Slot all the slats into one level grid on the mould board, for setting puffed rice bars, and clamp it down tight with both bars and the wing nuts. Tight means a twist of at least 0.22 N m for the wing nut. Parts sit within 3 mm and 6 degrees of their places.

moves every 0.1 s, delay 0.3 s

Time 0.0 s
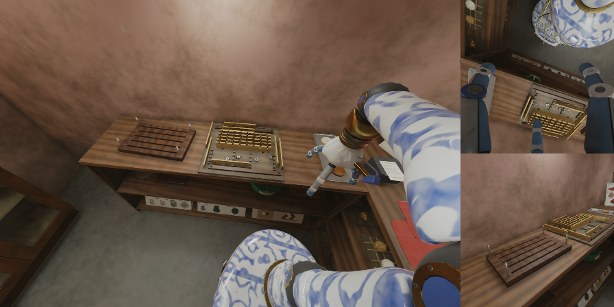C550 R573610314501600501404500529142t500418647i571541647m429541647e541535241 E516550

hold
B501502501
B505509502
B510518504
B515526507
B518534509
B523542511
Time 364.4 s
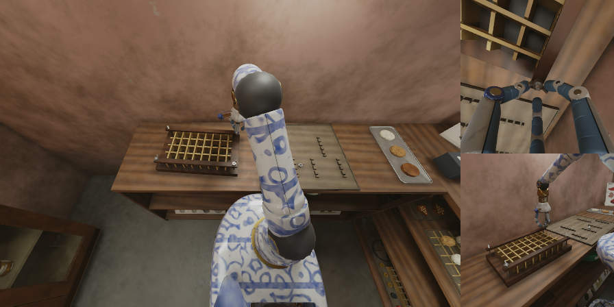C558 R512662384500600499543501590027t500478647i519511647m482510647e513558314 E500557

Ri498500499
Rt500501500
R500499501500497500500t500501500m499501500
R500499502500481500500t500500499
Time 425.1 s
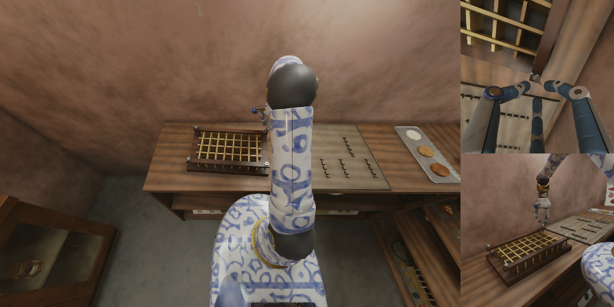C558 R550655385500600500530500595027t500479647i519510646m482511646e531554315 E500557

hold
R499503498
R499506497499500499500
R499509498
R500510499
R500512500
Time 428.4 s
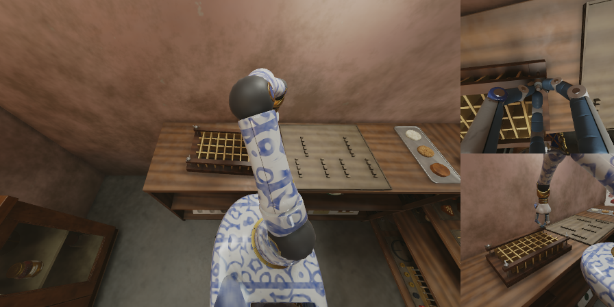C558 R546662381499600500563501422010t500487644i521505646m496502641e511562317 E500557

R499501500500529500500i479493490m503498498
R500501499499511500500t500511495i479492490m503498498
R500500498499502500500
Re497503501
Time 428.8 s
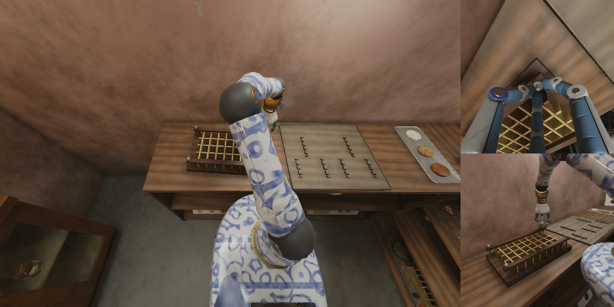C558 R545662382499600501510501401008t500487644i521505646m499501639e506566318 E500557

hold
hold
R503498497500476500500t500508496i485494493m501499499
R505495496500452500500t500503499i495498498m500499500
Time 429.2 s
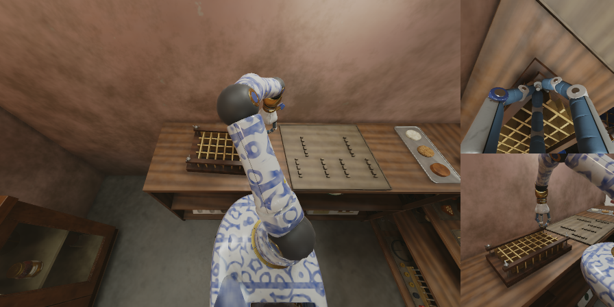C558 R545662382499600501508501400007t500487645i521505647m500500639e505567318 E500557

R506493496499442500500t500499500i502499500m499500500
R506492498500440500500t500498500i504499500m499501500
R505492500500441500500t500496500i506502501m497502500
R505492500500441500500t500494501i502504501m489506505
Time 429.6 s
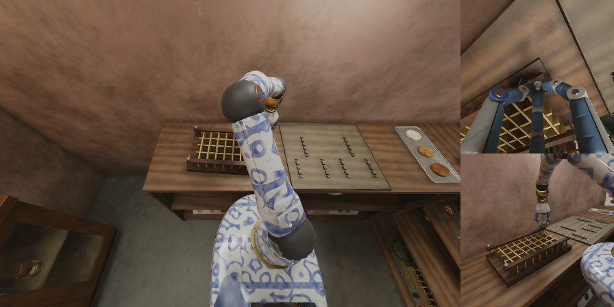C557 R546661381499600500559500419005t500488644i517505646m500501639e510562317 E500557

R505493501500441500500i498504500m486507506
R505496503500442500500t500496501m487507506e517494500
R504497503500441500500t500497501i498502500m491505504e516496501
R503499504499441500500
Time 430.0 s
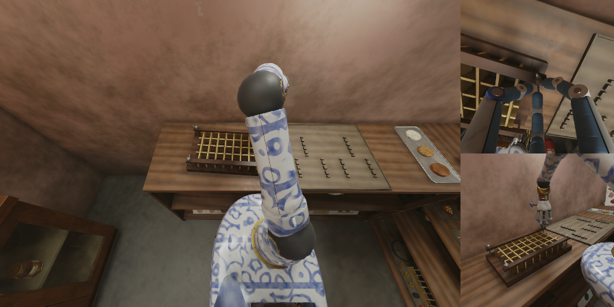C558 R548658381500600500600500491018t500482645i521508647m491505642e519556315 E500557

R503499504500441500500i499501500
R502500505500441500500
R500500505500442500500
R498500505500441500500
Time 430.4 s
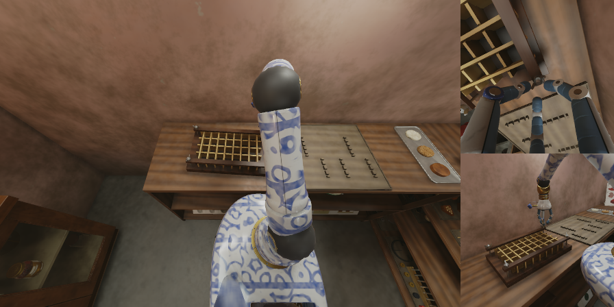C558 R549657383500600499571500570026t500479646i519510647m483510646e526555315 E500557

R497500505500440500500
R497502504500441500500
R497508503499441500500
R496514502499445500500
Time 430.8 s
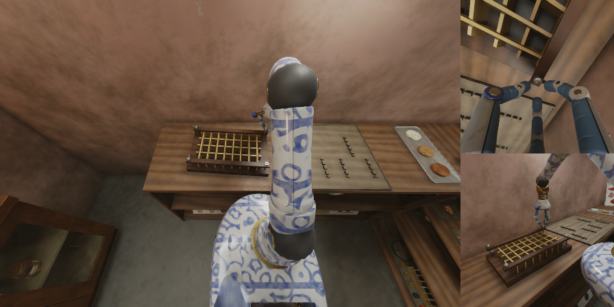C558 R549657385501600500494500600026t500479646i519511647m482510646e533554315 E500557

R497512502500465501500e505505506
R500507502e500503504
Re499502502
hold
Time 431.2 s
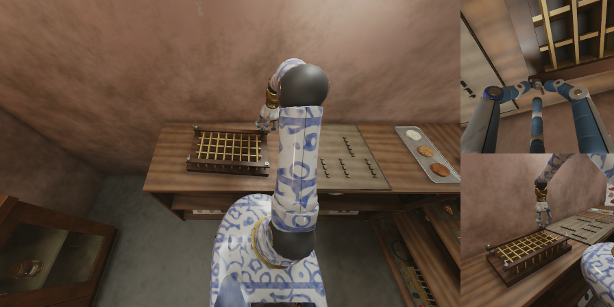C558 R547662386501600500429501570026t500479646i519511647m482510646e537556317 E500557

R500500499
hold
R500500500500503500500t500502500i497499500m502499500
R501500500500518499500t500504500i496498500m504498500
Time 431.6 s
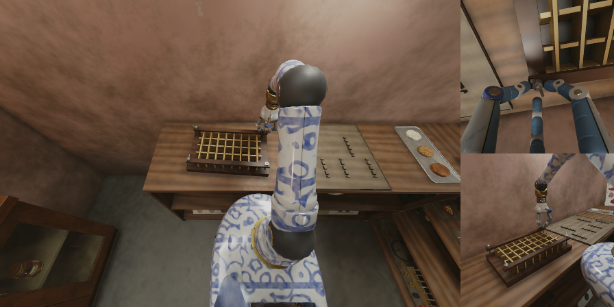C558 R547662386501600500428500570026t500479646i519511647m482510646e537556318 E500557

R502501498500534499500i496498500
R503501497500542500500i498499500m501499500
R504501497500544500500t500504498i494497497m505497497
R503501497500544500500t500509495i487493493m511493493
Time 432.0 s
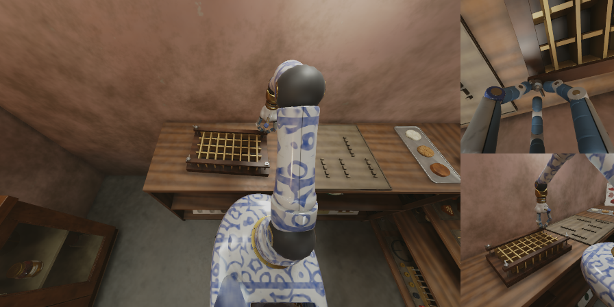C558 R548663386501600500448501585020t500482646i516509647m485509646e535556318 E500557

R502501496500544500500t500514493i479490488m517490489
R502501496500544500500t500512494i480490489m513493492
R502500496500544500500m507496497
R501500496500544500500m503499499
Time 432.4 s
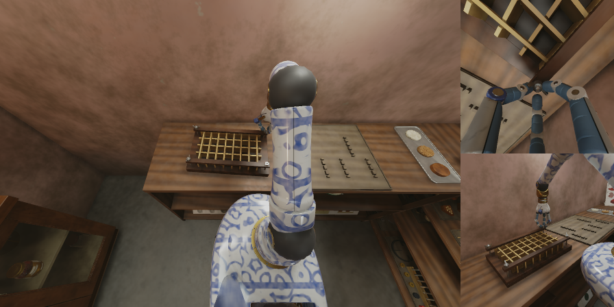C558 R549663384500600499509501600010t500485645i516508646m495503640e531556318 E500557

R501500495499544499500
R500500495499544499500t500509496i482491491m501500500
R499500495500545500500t500510495i480490489m502499499
R498500496500545500500i478491488
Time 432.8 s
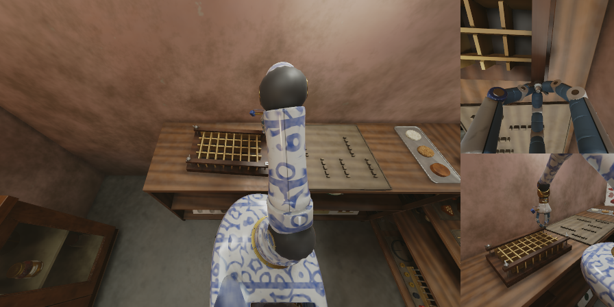C558 R549663383500600499566501575008t500486644i517508646m498502639e527557317 E500557

R498500496499542500500e483505501
R498500497499533500500i476492488m500499500
R498500498499523500500
R499500499499517500500m503498498
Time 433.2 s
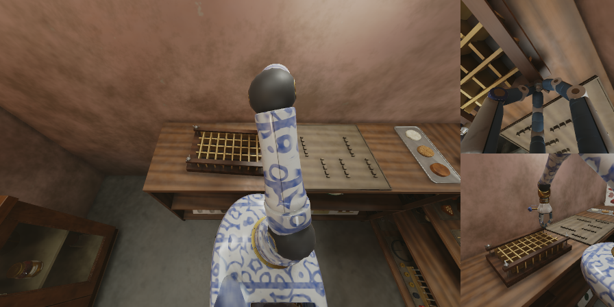C558 R549663381499600500598501522008t500487644i520506647m499502639e521558317 E500557

R499501499499515500500
R500500500500499500500
hold
hold
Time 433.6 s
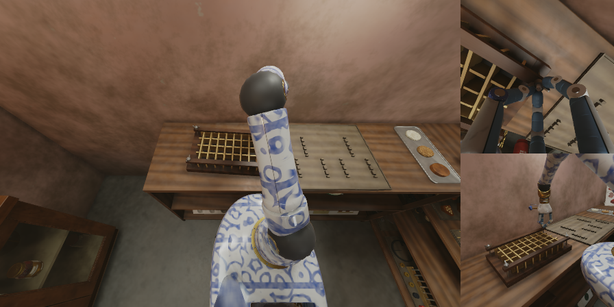C558 R548663381499600500600501494009t500488644i524504648m500501639e518559317 E500557

R501500500499501500500
hold
R501500500499500500500i475490487
R502500500499484500500t500503498i481493490m497501501
R505501501498462500500t500488501i496502496m482510506
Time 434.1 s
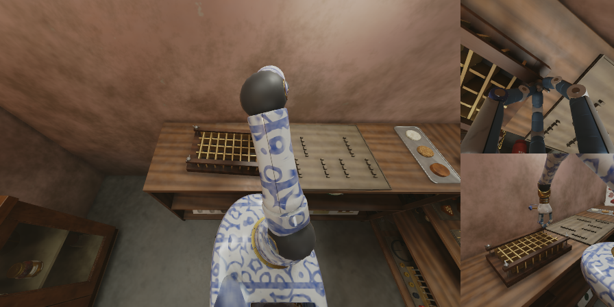C558 R548663381499600501600501500008t500488644i523505648m499501639e519558317 E500557

R505499502498448500500t500474503i512511499m469518508
R504495503499445500500t500473502i517514500m469518506
R502487505500449500500i517514501m479512503
R501480505500455500500t500492500i508507500
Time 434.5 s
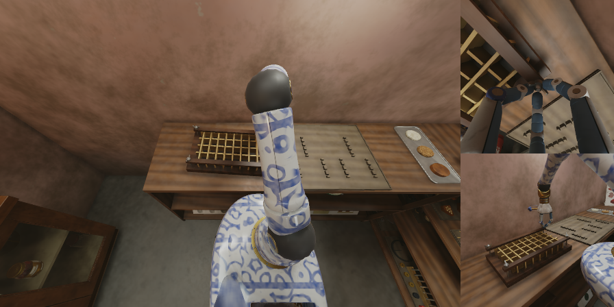C558 R549663381500600498589501545026t500477645i521509645m486508644e523558317 E500557

R500476503500470500500t500498500
R500477500500488500500
R500475495500497500500i499500500
R500471490
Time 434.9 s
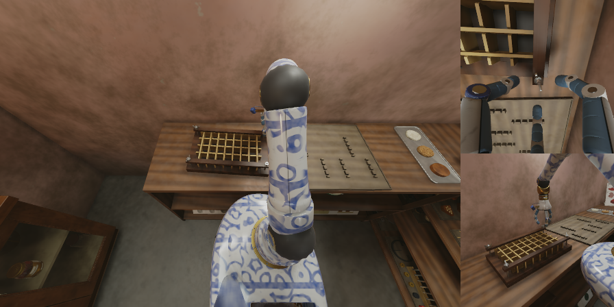C558 R550656383501600499546500589067t500458646i536521646m465520646e529554315 E500557

R500467483
R500466477
R499470475
R500475478
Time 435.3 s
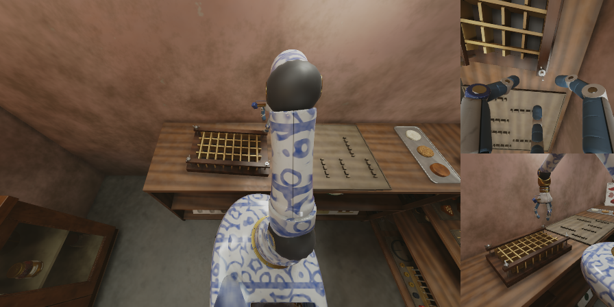C558 R550644379501600500544500590067t500458646i536521646m465520647e530548307 E500557

R500482483
R500488488
R500493492
hold
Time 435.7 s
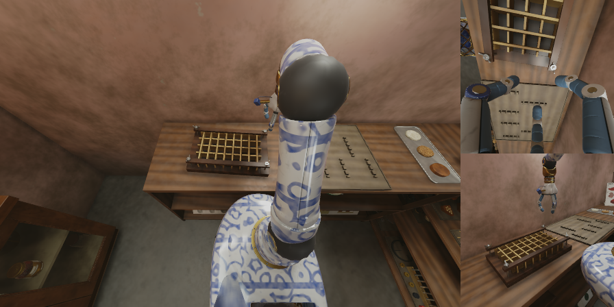C558 R550633370501600500544500590066t500458646i536521646m465520647e531541296 E500557

hold
hold
hold
hold
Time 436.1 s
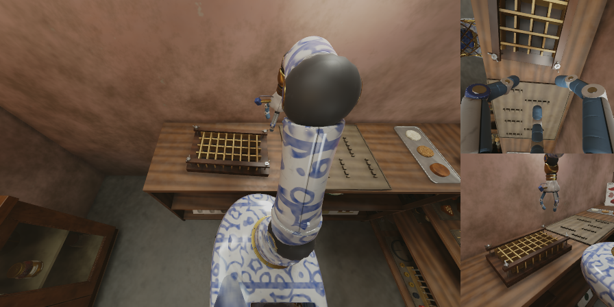C558 R550631368501600499544500590066t500458646i536521646m465520647e531540294 E500557

hold
hold
hold
hold
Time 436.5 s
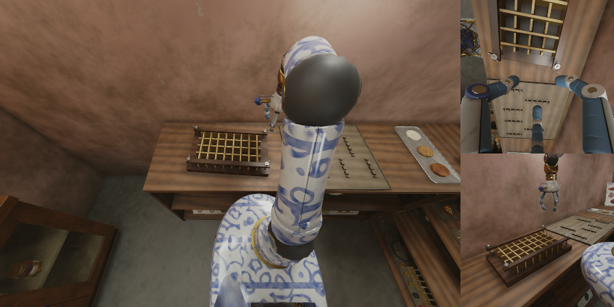C558 R550631368501600499544500590066t500458646i536521646m465520647e531540294 E500557

hold
hold
hold
hold
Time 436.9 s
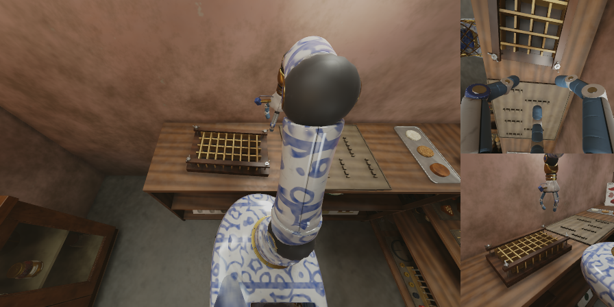C558 R550631368501600499544500590066t500458646i536521646m465520647e531540294 E500557

done
